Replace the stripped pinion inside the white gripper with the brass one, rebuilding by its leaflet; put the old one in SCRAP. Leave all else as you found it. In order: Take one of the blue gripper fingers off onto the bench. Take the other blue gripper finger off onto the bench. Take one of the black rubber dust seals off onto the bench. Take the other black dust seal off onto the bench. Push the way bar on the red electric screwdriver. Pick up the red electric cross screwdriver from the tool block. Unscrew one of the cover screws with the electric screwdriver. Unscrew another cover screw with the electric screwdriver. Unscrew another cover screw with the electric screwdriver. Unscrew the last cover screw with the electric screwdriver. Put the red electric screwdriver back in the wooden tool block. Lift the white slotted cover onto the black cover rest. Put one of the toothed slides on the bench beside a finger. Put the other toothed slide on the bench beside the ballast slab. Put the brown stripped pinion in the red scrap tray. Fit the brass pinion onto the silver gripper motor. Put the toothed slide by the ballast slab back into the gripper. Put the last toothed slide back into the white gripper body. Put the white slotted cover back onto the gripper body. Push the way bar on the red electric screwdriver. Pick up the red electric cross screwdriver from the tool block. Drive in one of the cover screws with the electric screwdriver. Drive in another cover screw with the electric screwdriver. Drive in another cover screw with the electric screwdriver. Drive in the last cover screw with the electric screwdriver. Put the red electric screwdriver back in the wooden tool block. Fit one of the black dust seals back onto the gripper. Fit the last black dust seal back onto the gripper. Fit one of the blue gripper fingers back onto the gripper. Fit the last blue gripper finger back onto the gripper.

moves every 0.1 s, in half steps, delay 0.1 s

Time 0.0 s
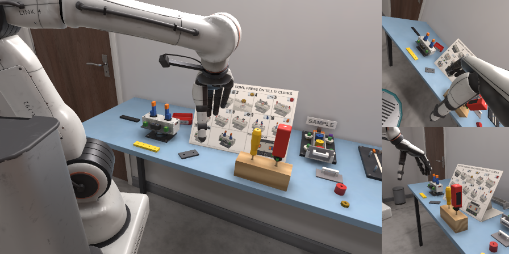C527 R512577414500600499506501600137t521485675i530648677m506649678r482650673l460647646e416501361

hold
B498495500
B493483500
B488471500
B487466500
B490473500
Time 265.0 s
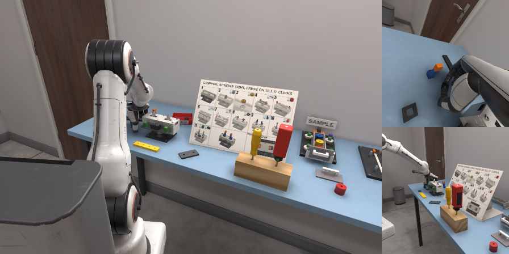C527 R431642522494600506467492594009t525543655i525585657m509562605r486557594l470555585e454530398

Rm500499495r500500496l501501496
Rt500504499i501496499m500500495r500500496
Rm500500495r500500496l500500496
Ri501495499m500500496r500501496
Rt500505499m500500496r500501496l500501497
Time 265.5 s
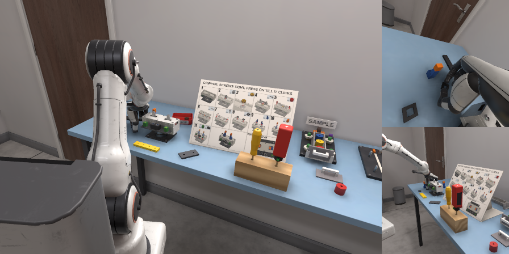C527 R431642522494600506467492594009t524543654i526585657m509562598r486557588l470556579e454530398

R499498497
R499486497m500501497r499501497l500501498
R501472498500502500500
R504448498499508497500
R509434494496516495500t501507498i501493497m500501498r500502498l501501498
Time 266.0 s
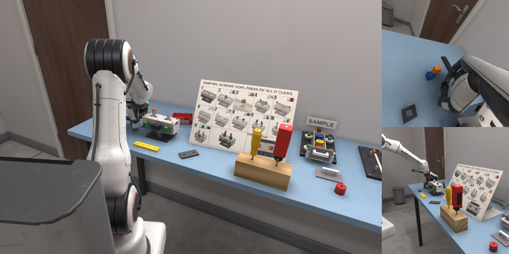C527 R431638522494600506469493595009t524544655i526584657m509563594r486558584l469558576e454529397

R522420488496524495500
R537416483494530494500m500501497r500501497l500501497
R553418477493532493500t501508497r500501497
R568424472491534492500
R580432468491536492500
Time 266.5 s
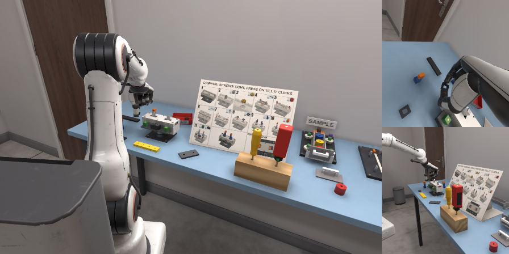C527 R441617517499600502494498600009t524544655i525584657m509564590r486560580l469559573e454525386

R584442466491536492500
R590452463491536492500
R594464461492534490500
R594478461492532490500
R594492461489532491500
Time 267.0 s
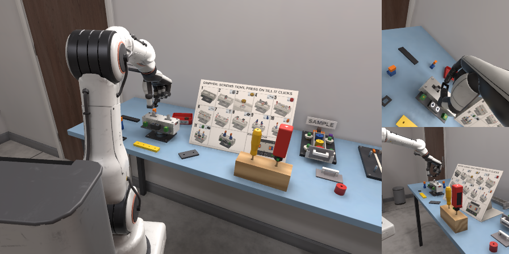C527 R465605507504600495528504596009t524544655i525584657m509564590r486560580l469559573e456522376

R570512471491528492500
R542526482494520494500
R521522490496512495500
R508508495
hold
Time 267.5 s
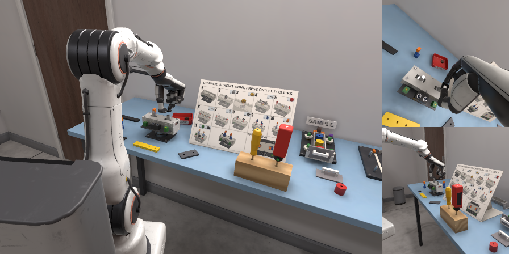C527 R479608501506599489546507589009t524544655i525584657m509564590r486560580l469559573e457522375

hold
R500502500492498497500
R501504503484496495500
R501506503478496493500
R499508502475496494500
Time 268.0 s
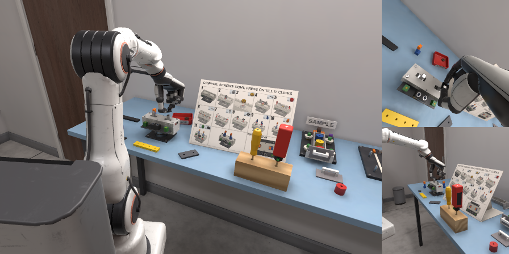C527 R479609501510598482544512589009t524544655i525584657m509564590r486560580l469559573e457523379

R499508502477496495500
R501506503482498495500
R502506501489498498500
R501510498
R502506494
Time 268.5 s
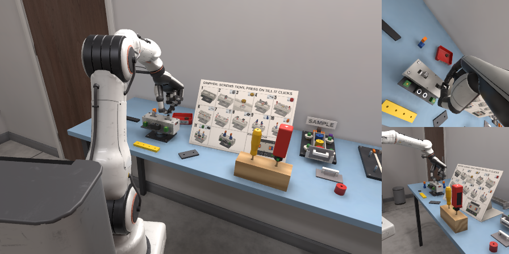C527 R479611501514593466543525587009t524544655i525584657m509564590r486560580l469559573e457526390

R503502492
R503498492
R503498492503502502500
R504496490516502505500
R505496489529500511500
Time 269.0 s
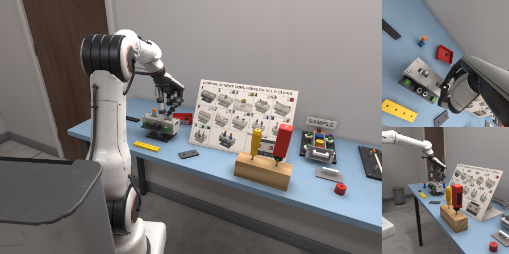C527 R479612500512594469543523587009t524544655i525584657m509564590r486560580l469559573e457526388

R505498489536500514500
R505498489538500515500
R505500489538500515500
R505502489535502513500
R502506494523502508500
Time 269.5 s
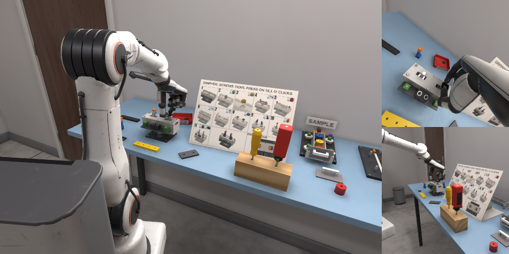C527 R479612500501600500542500591009t525544655i525585658m509564590r486560580l469559573e457522370

R498510499
hold
R500502500
hold
hold
R497508501
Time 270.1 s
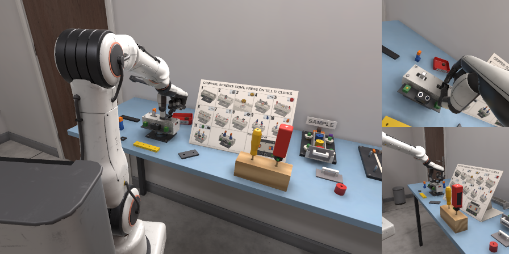C527 R479614500499600507542494590009t525544655i525585658m509564590r486560580l469559573e457521366

R494516501
R494518501
R497514501
R498508499
hold
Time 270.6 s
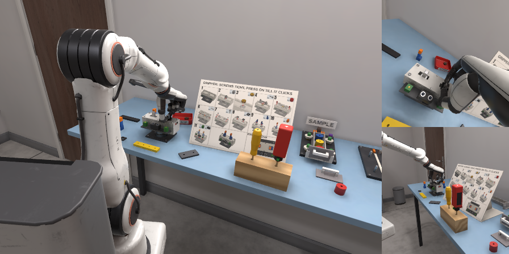C527 R478617501499600507542494590009t525544655i525585657m509564590r486560580l469559573e457521367

hold
Rt501504499i501496499m500500499
Rt499500500i500499500m500500499
Rt500499500i500501500m500500501
Rt500498500i500502500m500500501
Rt500497500i499503500
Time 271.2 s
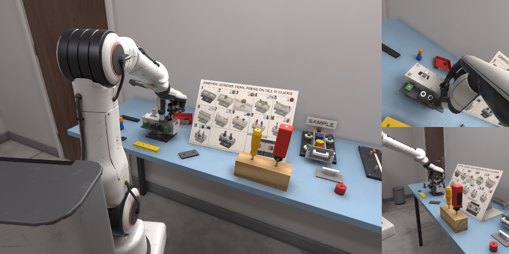C527 R478618501498600507542494590010t524543655i525585657m509564590r486560580l469559573e457521367

Rt500496500i499504500
R501498498t499492500i498510499m500499505r500500504l500499502
Rt499491501i499509499m500499508r500498505l501497508
Rt499492501m500500508r500497510l501499506
Rt499495500i500501500m499500508l501499503
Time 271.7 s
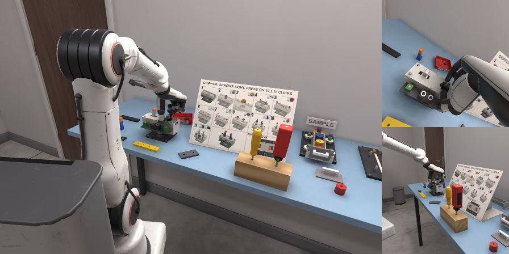C527 R478618500499600507542494591022t524536655i524595657m509563595r486560583l469557575e457521367

Rm499499507r500500505l501500502
Rt499499499r500500503l500500502
Rr500500503l500500502
Rt500502500m500500501l500500502
Rt501504500r500500502l501500502
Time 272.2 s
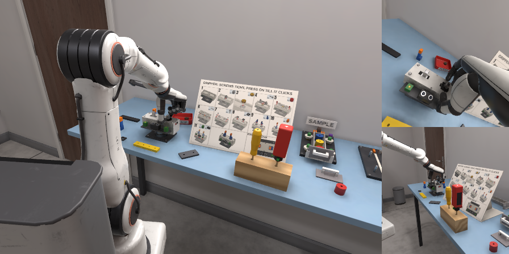C527 R478618500499600507542494590026t523532654i524596657m508562605r486557592l469557581e457521367

R501488498t501505500l501499503
R501468498
R497452498
R488452497
R464464496
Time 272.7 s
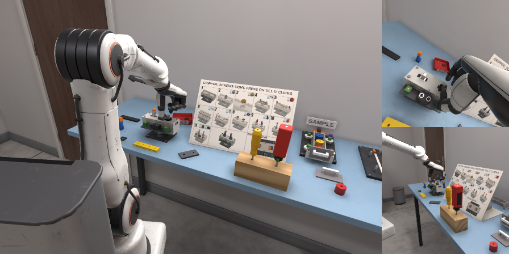C527 R478612500499600507542494590021t524537654i524596657m508562605r486557594l470556584e457521365

R433482490
R409498487
R397510486
R397520486500502500500
R397528486
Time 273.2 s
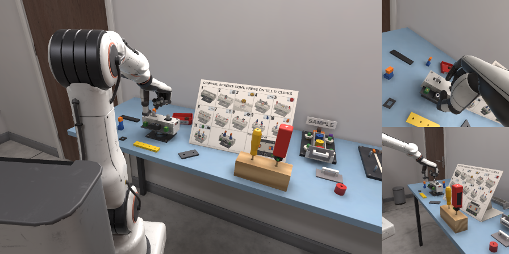C527 R459608498499600508543493590021t524537654i524596657m508562605r486557594l470556584e456521361

R404538486
R406548487499500502500
R417558489
R428572490499500502500
R447576490
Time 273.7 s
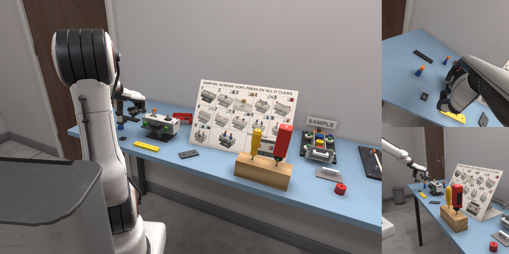C527 R433619496501600508544492589021t524537654i524596657m508562605r486557594l470556584e454521367

R473564494500500500500
R490542496
R498520499501500503500
hold
hold
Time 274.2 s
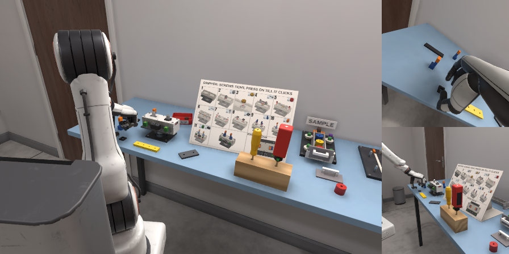C527 R425634495501600508544492589021t524537654i524596657m508562605r486557594l470556584e450522374

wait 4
R503498499
hold
hold
hold
R501512498
R501528498
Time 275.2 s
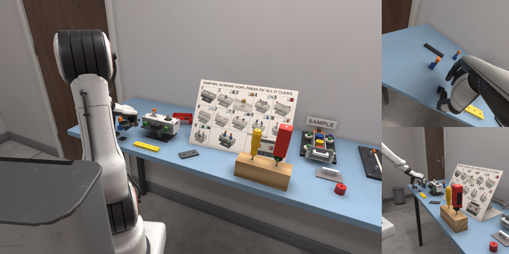C527 R425634495500600508544492589021t524537654i524596657m508562605r486557594l470556584e450522374

R501534498
R502530497
R501520498
R501512498
hold
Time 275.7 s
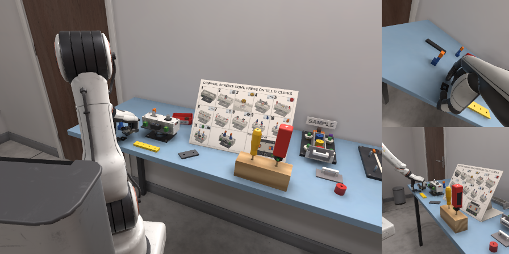C527 R425641495500600508544492589021t524537654i524596657m508562605r486557594l470556584e448523378

hold
Rt500499501
hold
Rt500499502
R503502499501498498500
R503500499
R503500499500498500500
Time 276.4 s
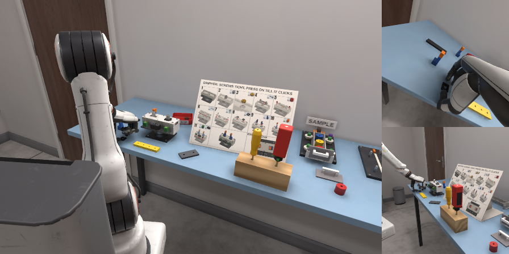C527 R425641495500600509543492590021t524537655i524596657m508562605r486557594l470556584e448523378

Rt500499501
R502502497
hold
Rt500502500i500497500
Rt500505500i500495500
Ri500495500
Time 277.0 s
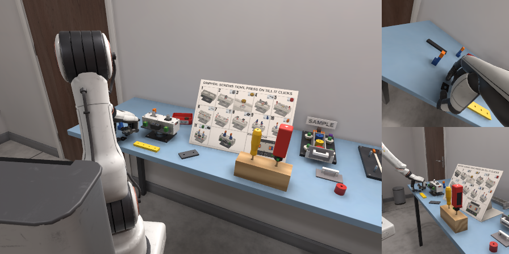C527 R425641495500600508543492590020t524537655i524596657m508562605r486557594l470556584e449523378

Ri501495500
Ri501495500
Rt500501500i501494500
Rt500502500i500494500
Rt500503500i500494500
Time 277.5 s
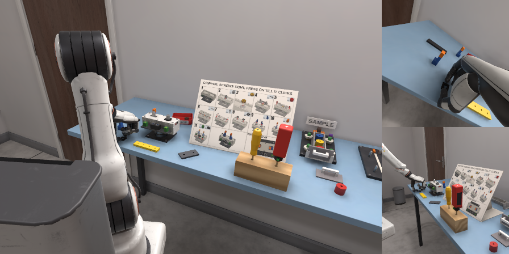C527 R425641495500600508543492590012t524542655i525588657m509562605r486557594l470556584e449523378

Rt500504500i500494499
Rt500500499i500498499
Rt501502498i501496497m500500498r500500498l500500499
Rm500500496r500500496l501500496
Rt501504499i501495498m500500495r500500496
Rm500500495r500500496l501501496
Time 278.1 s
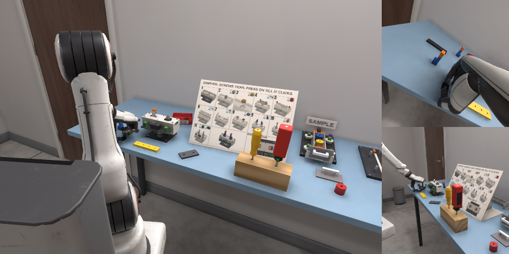C527 R425642495500600508543492590009t525543654i525584656m509562603r486557592l470556583e449523378

Rm500500496r500500496l500501497
Rt500505499m500501496r500501496
hold
R500498500
R502488501
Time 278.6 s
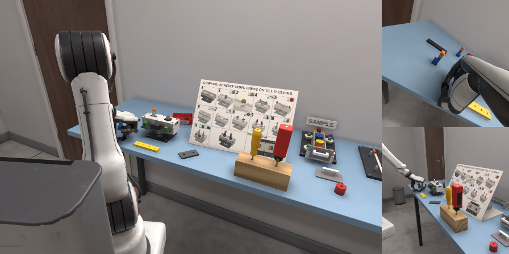C527 R425642495500600508543492590009t524543654i525584657m509563596r486558586l470557578e449523378

R503474499r499501499l500501499
R504454500498500499500
R508436503495500497500m500500499r499501498l500501498
R521422511492500497500
R536414518490500496500m500500498r500501498
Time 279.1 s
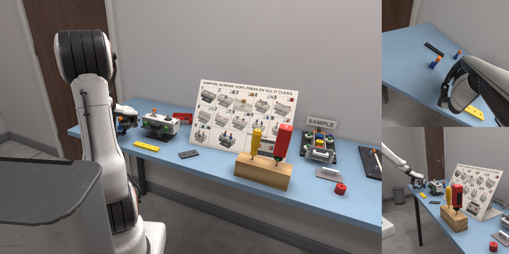C527 R426633495501600507543493590009t524543654i525584657m509563595r486559585l469558577e450522374

R553420525489500495500
R564430529489500495500
R573442535490500496500
R579450536490500496500t501506498i501494498m500500499r500501499l501500499
R582464536489500495500t501507498i501493497m500501498r500501498l501501498
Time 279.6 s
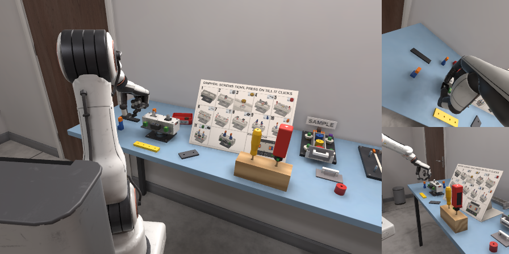C527 R441613502504600497543501590009t524543654i525584657m509563593r486560583l469558576e452522374

R582474536492500495500
R563492528493502496500m500501497r500501497l500501498
R543504518496502495500
R522506510
hold
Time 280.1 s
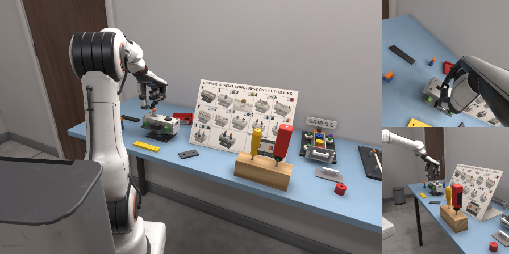C527 R459608509507599488544507590010t524544655i525584657m509564590r486561580l469559573e454524383

hold
hold
hold
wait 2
R499498497
hold
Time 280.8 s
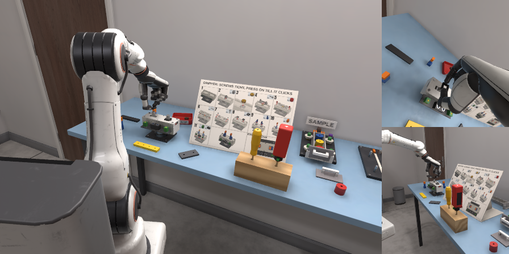C527 R460608510508599489544506590010t524544655i525584657m509564590r486561580l469559573e454524384

hold
hold
R503500499494498498500
R502502501485498498500
R501506503479496496500
R501506503477496495500
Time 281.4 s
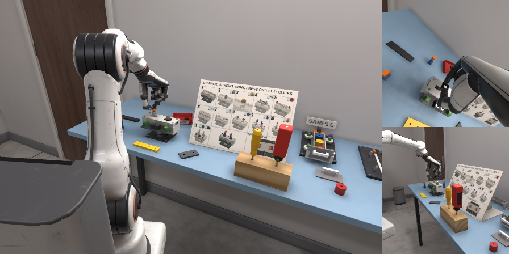C527 R460609510510598482543512589009t524544655i525584657m509564590r486561580l469559573e453525387

R501504503478496493500
R501504503483496494500
R502508501489498498500
R502508497
R503506495
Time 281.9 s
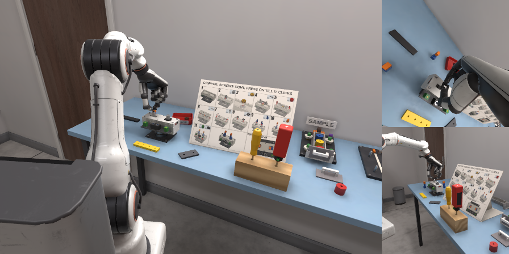C527 R460611510514593467541525588009t524544655i525584657m509564590r486561580l469559573e452530398

R503502492
R504498490
R504496490504500500500
R505498492516500505500
R505498489529500511500
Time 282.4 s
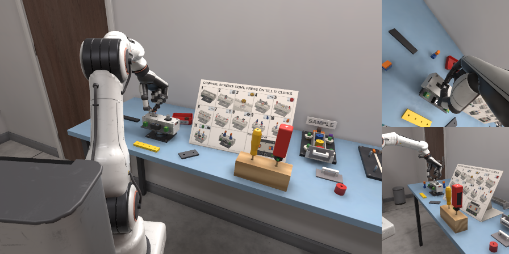C527 R461611509514594470541522589009t525544655i525584657m509564590r486561580l469559573e452529396

R505496489536500514500
R505498489538502515500
R505500489538502515500
R504502490534500514500
R500506496521500508500
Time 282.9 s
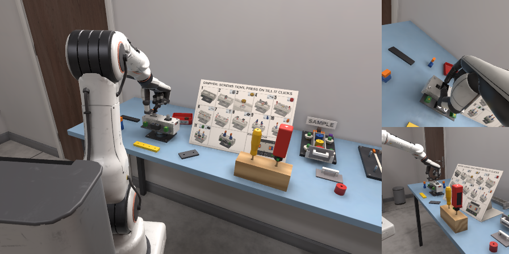C527 R461612508501600504540496592009t525544655i525585657m509564590r486561580l469559573e456522374

R501508498510500504500
R498506499
hold
hold
hold
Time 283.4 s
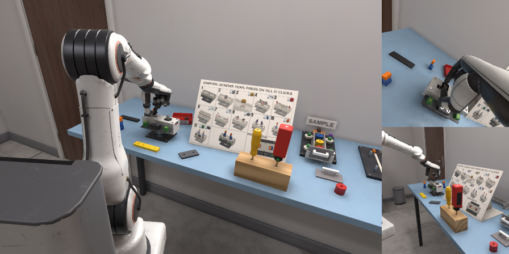C527 R461614509499600508540493592009t525544655i525585657m509564590r486561580l469559573e456522372

R500508500
R497518501
R497520501
R498514499
hold
Rt500508496i501493497m500500499l500500499
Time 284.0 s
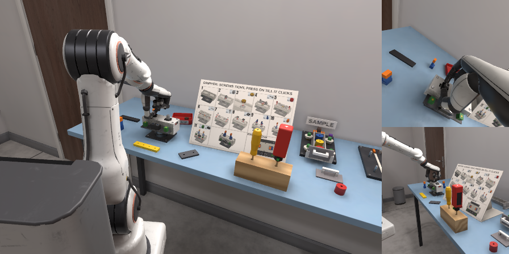C527 R460617509499600508540493592010t525544655i525585657m509564590r486561580l469559573e456522374

hold
hold
Rt500504499i500496499
Rt500500501i500499500m500500501l500500501
Rt501499500i500501499
